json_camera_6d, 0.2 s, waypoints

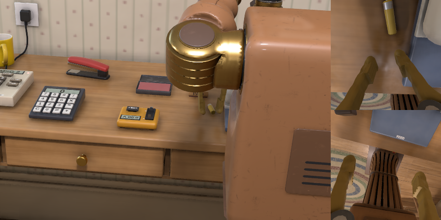R 240 -129 1371, -4 91 42, 100 7 -6, 100. L 128 -6 1554, -4 91 41, 97 -5 22, 32. Camera 690, 4 -90 -43
{"right": {"position": [0.240, -0.129, 1.371], "rotation": [0.083, -0.419, 0.904, 0.996, 0.072, -0.058], "gripper": 0.100}, "left": {"position": [0.128, -0.006, 1.554], "rotation": [-0.225, -0.408, 0.885, 0.973, -0.055, 0.222], "gripper": 0.032}}

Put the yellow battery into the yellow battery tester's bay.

{"right": {"position": [0.240, -0.129, 1.371], "rotation": [0.083, -0.420, 0.904, 0.996, 0.072, -0.058], "gripper": 0.100}, "left": {"position": [0.129, -0.014, 1.572], "rotation": [-0.207, -0.408, 0.889, 0.978, -0.054, 0.203], "gripper": 0.024}}
